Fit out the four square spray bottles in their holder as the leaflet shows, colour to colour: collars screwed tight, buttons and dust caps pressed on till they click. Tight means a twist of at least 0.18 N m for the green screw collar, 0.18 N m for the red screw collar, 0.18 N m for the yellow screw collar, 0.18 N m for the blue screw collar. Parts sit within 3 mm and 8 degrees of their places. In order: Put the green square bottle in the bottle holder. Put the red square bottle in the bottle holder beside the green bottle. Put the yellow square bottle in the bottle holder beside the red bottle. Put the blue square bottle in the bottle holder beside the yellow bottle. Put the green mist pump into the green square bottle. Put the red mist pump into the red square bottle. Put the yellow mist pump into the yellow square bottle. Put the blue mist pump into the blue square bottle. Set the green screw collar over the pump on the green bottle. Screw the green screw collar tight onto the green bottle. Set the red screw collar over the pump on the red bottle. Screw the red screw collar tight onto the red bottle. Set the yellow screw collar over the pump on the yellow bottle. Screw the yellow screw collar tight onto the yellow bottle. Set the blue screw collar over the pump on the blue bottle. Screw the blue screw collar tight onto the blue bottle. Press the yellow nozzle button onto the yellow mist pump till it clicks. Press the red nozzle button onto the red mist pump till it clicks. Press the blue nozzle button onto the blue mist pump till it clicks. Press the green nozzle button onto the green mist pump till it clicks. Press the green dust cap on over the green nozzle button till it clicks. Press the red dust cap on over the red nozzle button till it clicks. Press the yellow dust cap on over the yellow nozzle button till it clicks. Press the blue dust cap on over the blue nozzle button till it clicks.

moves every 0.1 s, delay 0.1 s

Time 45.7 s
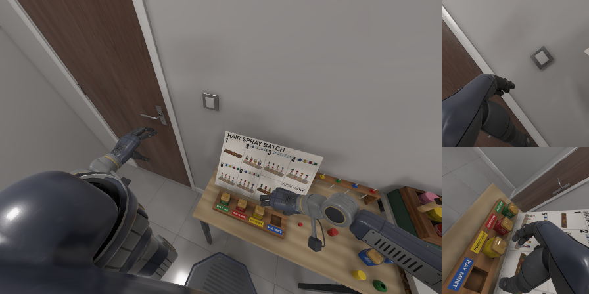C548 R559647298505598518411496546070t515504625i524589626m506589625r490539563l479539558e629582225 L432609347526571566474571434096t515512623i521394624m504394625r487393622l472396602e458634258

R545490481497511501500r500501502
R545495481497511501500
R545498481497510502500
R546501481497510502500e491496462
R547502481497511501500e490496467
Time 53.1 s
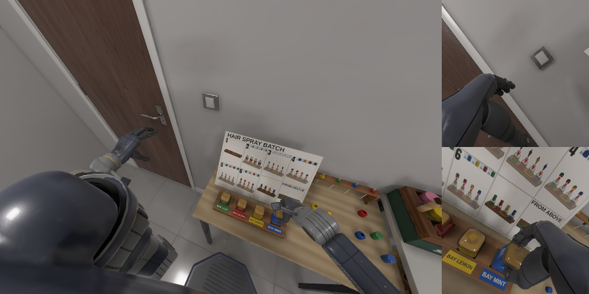C548 R566659297483598492536514592037t515521624i524573625m506573625r490542556l478542551e609613211 L433609347526571566474571434096t515512623i521394624m504394625r487393622l472396602e458634258

R501502499502500499500
R502504500503500498500t503521495r500501499
R502505499503501499500
R503504499
R502504499501500499500
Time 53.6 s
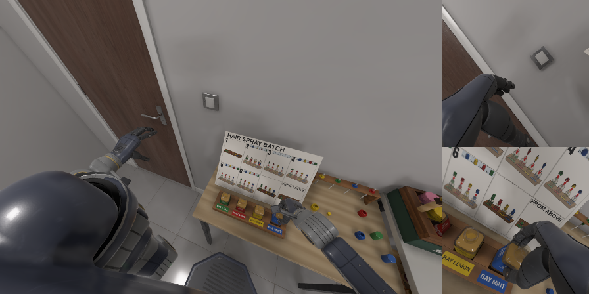C548 R567661297485599496537510592037t516521624i524573625m506573625r490543556l478542551e609614209 L433609347526571566474571434096t515512623i521394624m504394625r487393622l472396602e458634258

R500504499501499496500
R497504498502500494500
R496505498503500493500
R497504498503500494500
R497504498503500495500
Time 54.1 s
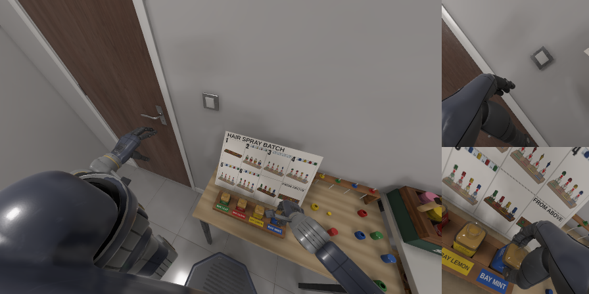C548 R567664296494600499537503593037t516521624i524572625m506572625r490543556l478542551e608615208 L433609347526571566474571434096t515512623i521394624m504394625r487393622l472396602e458634258

R497504498502500495500
R498505499502500496500
R497505499502500496500
R498504498502500497500
R499501499501500498500
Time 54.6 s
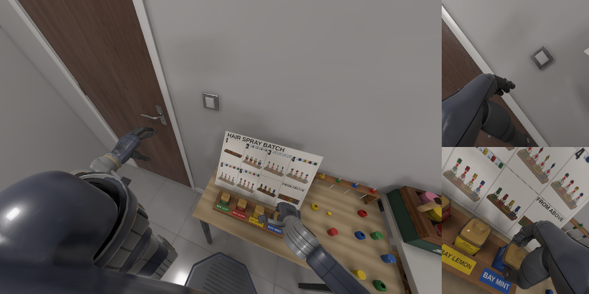C548 R566667296502600503537497593037t516521624i524572625m506572625r490543556l478542551e606616209 L433609347526571566474571434096t515512623i521394624m504394625r487393622l472396602e458634258

R499500499
Rt501521495
R500500499
Rt500514497i499493498m500494498
Rt500503500i500498500m500498500
R500499499t500499500i500501500m500501500
Rt500498500i500502500m500502500
R500497499t500497500i500503500m500503500
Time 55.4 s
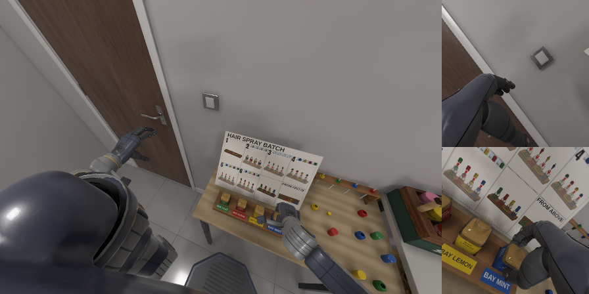C548 R566667296503600503537496593039t516519625i524573626m507573625r490543556l478542551e606616209 L433609347526571566474571434096t515512623i521394624m504394625r487393622l472396602e458634258

R499490499t500495500i500505500m500505500r500500501l500500501
R499480499t500488500i500512500m500512500r500498504
R500470499r500499504l501498505
R506464499500499500500r500498506l500499503
R516463501l501497504
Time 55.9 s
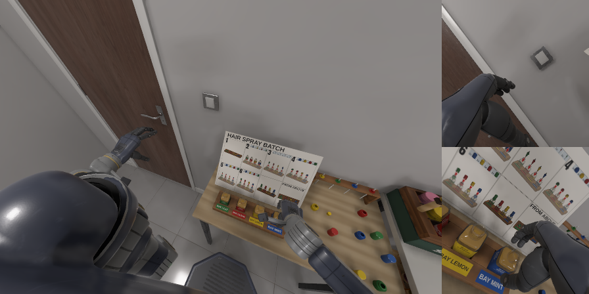C548 R566659296503600503537496593062t516508625i524585626m507585625r490541559l478541553e606616210 L433609347526571566474571434096t515512623i521394624m504394625r487393622l472396602e458634258

R526464504499498500500r500500503l501498503
R535467506499497500500r500500502
R539470508500497501500t499500500r500500502
R539475507500497501500r500500502l500501501
R534481505e516480494
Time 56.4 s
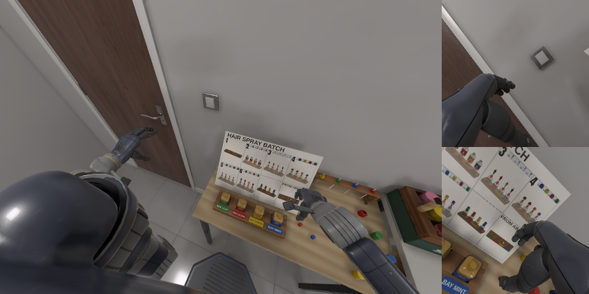C548 R581640299502600502533497594066t515506624i524587625m507587625r490540564l479538558e613610209 L433609347526571566474571434096t515512623i521394624m504394625r487393622l472396602e458634258

R525487503500499500500l500501501
R516493502l500500501
R507497500
hold
hold
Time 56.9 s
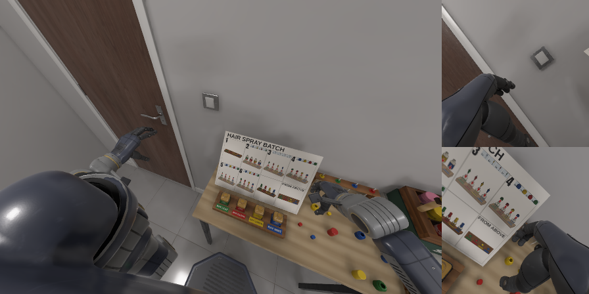C548 R593634301501600502531498595066t515506624i524587625m507587625r490540566l479539559e618603206 L432609347526571566474571434096t515512623i521394624m504394625r487393622l472396602e457634258

hold
hold
hold
R499500500
hold
R499500499
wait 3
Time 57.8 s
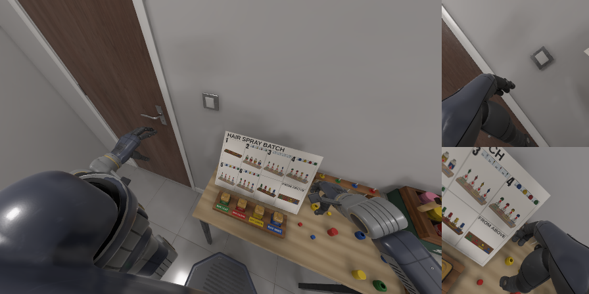C548 R593634301501600502531498595066t515506624i524587625m507587625r490540566l479539559e618603206 L433609347526571566474571434096t515512623i521394624m504394625r487393622l472396602e457634258

Rt500499500i499502500m499498500
Rt500495501i497507501m499484494
Rt500488500i494513500m498466478
Rt501485499i494515498m500464461
Rt500488498i494510498m501476462
hold
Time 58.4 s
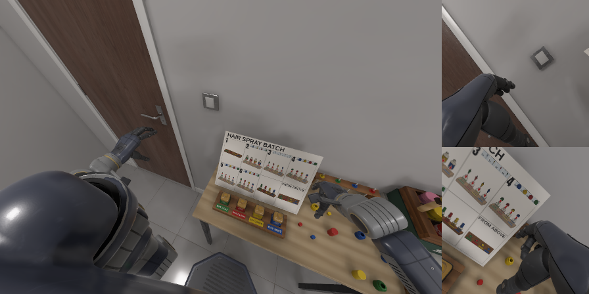C548 R593634301501600502531498595069t515492624i517603625m505548593r490540566l479539559e618603206 L433609347526571566474571434096t515512623i521394624m504394625r487393622l472396602e457634258

Rt500498499
Rm501499494
hold
Rm500500497
R501498500t500511502i500494501
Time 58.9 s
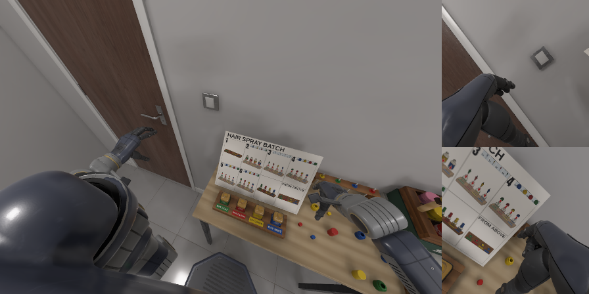C548 R593634301501600502531498595070t515488623i515603624m506543575r490540566l479539559e618603206 L433609347526571566474571434096t515512623i521394624m504394625r487393622l472396602e457634258

R504495504t500518502i500488501
R510493508t500516501i500489500
R520494514500499500500t500511500i500493499
R530497519500498500500t500511499i500492499
R538501523500498500500t500514500i500489500
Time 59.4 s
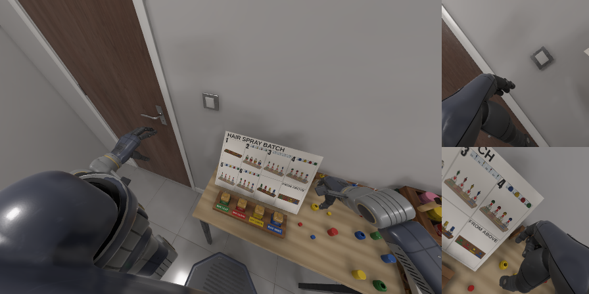C548 R599632306501600502530498595044t515508625i515589625m506543575r490540566l479539559e620601209 L433609347526571566474571434096t515512623i521394624m504394625r487393622l472396602e458634258

R542504525500498500500t500512500i500488500e509487512
R542507525500498500500t500510500i500488500e508487514
R541509524500498500500t500508500i500488500
R540509524500497500500t500501499i500496499m500500499
R539509525t500498500i500499500m500501500
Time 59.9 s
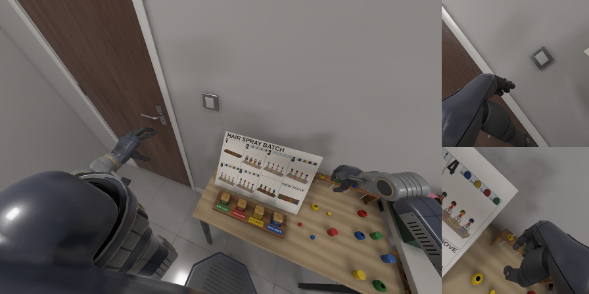C548 R622636321500600500526500597017t515524624i515570626m506543574r490540566l479539559e624595216 L432609347526571566474571434096t515512623i521394624m504394625r487393622l472396602e457634258

R540510525500498499500t500500499i500498500
R539513524500497499500t501510498i501489498m500500498r500500499l500500499
R534516522t500499500i500499500m500499500e499495527
R526519518501499500500t500500501i500499500m500500501r500500501l501500500e497498524
R517517511t500506499i501493498m500500499r500500499l500501499
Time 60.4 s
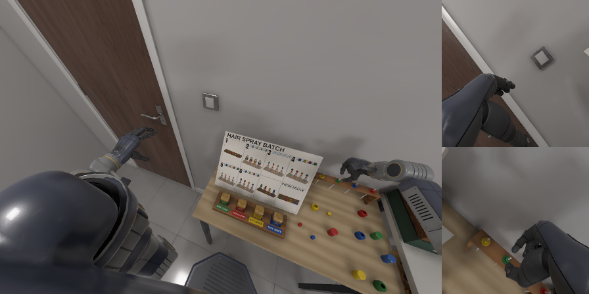C548 R642643334500600500522500598013t515526623i516566625m506543573r490540565l479539559e624591230 L432609347526571566474571434096t515512623i521394624m504394625r487393622l472396602e457634258

R509514505t500501501i500500501m500500501r500500501l500500501
R503507501500500499500t500505499i500495499m500500499r500500499l500501500
R500502499t500497501i499505501m500500501r500500501l500500501
hold
hold
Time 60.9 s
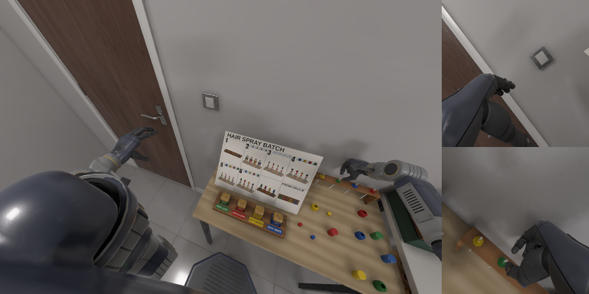C548 R646648337501600500521500598010t515529624i516564625m506543574r490540566l479539559e623592235 L432609347526571566474571434096t515512623i521394624m504394625r487393622l472396602e457634258

R499506500t500501500i500501500
R500512500t500506499i500495499m500500499r500500499l500500499
R499514499t500501500i500499500m500501500r499500500l501500500
R499512499t500504499i500497499m500500499
R499509499t499498501i499501501m500500501r500500501l500500501
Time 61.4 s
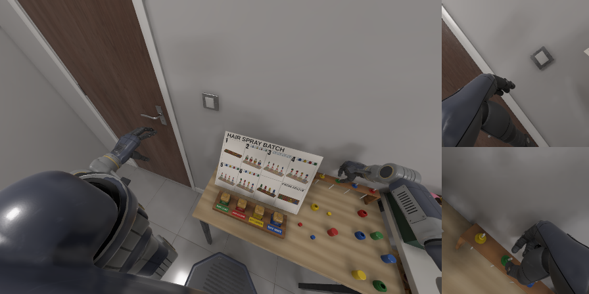C548 R646653337501600500521500598009t515530624i516565625m506544574r490540566l479539559e622594236 L432609347526571566474571434096t515512623i521394624m504394625r487393622l472396602e457634258

R499506499t500503500i500497500m500499500r500500499l500500499
Rt501508498i501492498m500500497r500500497l500500497
Rt500498500i500501500m500500501r500500501l501500500
Rr500500501l500500501
Rt499493501
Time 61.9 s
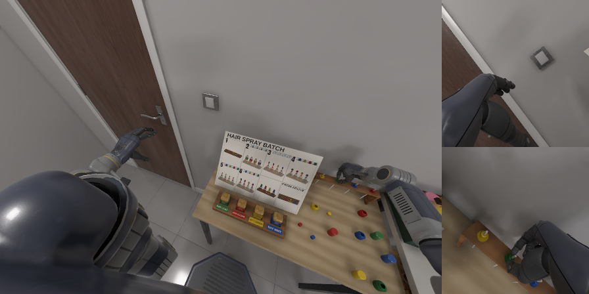C548 R646656337501600500521500598005t515533623i516562625m506543573r490540565l479539558e621595236 L432609347526571566474571434096t515512623i521394624m504394625r487393622l472396602e457634258

Rt500497501
hold
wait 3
R500498499t500507499i500496500
hold
R500500498t500506500i500496500
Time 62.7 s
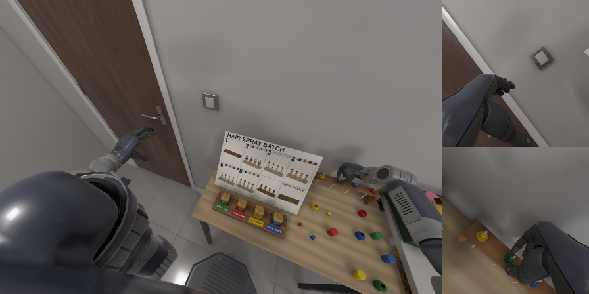C548 R646655337501600500521500598007t515531624i515563625m506543575r490540566l478539559e621595236 L432609347526571566474571434096t515512623i521394624m504394625r487393622l472396602e457634258

R500502498t500503500i500496500
Rt500503500i501496500
Rt499500500i501495500
Rt500503499i500498499m500500499
Rt501507498i501494498m500500497r500500498l501500498
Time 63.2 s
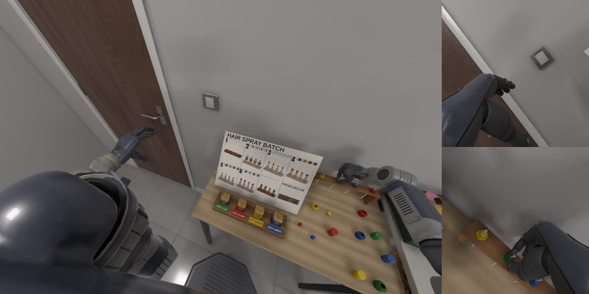C548 R646656337501600500521500598002t515534625i516559626m506543575r490540566l478539559e621595236 L432609347526571566474571434096t515512623i521394624m504394625r487393622l472396602e457634258

R500499499t501508498r500500497
R499494499t501508498i501494498m500500497r500500497l501500497
R499487498m500500497r500500497
R499480498m500500497r500500497l500500498e506490497
R497476498t501506498i501493498m500500497r500500497l500500498
